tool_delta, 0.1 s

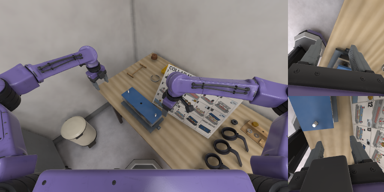R 131 529 285, 0 100 0, 65 0 76, 66. L -264 531 464, 0 100 0, 55 0 83, 66. Base. Head 0 55. Camera 1512, 0 82 57, 100 0 0

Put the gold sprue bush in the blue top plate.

R481516470500500502500 L500500500 B500500500
